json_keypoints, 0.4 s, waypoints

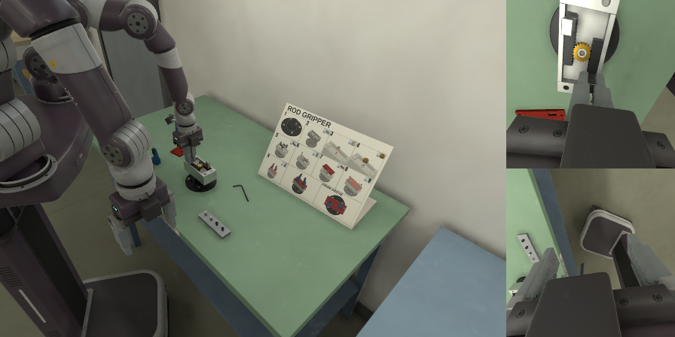R 308 -339 1086, 0 0 -100, -84 -54 0, 94. L 416 160 902, 0 0 -100, -87 -49 1, 9. Base. Camera 401 -806 1602, 20 76 -62, 97 -23 3
{"right": {"points": [308.1, -338.9, 1205.7, 355.6, -307.7, 1085.6, 259.8, -369.5, 1085.8]}, "left": {"points": [416.8, 160.9, 1022.4, 403.6, 153.3, 902.5, 428.9, 167.5, 902.3]}, "base": [0.0, 0.0, 0.000]}

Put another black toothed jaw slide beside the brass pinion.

{"right": {"points": [308.0, -338.9, 1205.6, 355.6, -307.8, 1085.6, 259.8, -369.5, 1085.7]}, "left": {"points": [416.7, 160.3, 1018.4, 399.1, 150.8, 898.4, 433.2, 169.9, 898.3]}}
